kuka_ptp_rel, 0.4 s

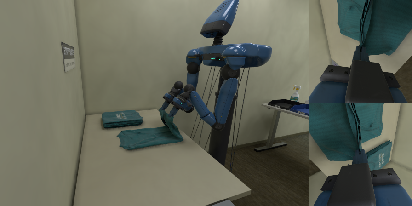R joints -34 -1 144 -20 -112 -69, 417 -77 187, 57 0 -82, 82 -1 57, 4. L joints -34 -1 144 -20 -112 -69, 417 76 186, 57 0 -82, -82 0 -57, 5. Torso joints 616. Base. Camera 889 1032 571, -33 -91 -27, -94 33 3

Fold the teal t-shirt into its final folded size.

R: PTP_REL {A1 0.01, A2 -0.05, A3 0.07, A4 0.01, A5 0.00, A6 0.00}
R: GRIP(1.4)
L: PTP_REL {A1 -0.09, A2 0.00, A3 0.03, A4 -0.07, A5 -0.03, A6 0.03}
L: GRIP(7.0)
SET_base({forward 55.9, left -1.8, turn_left -0.09})
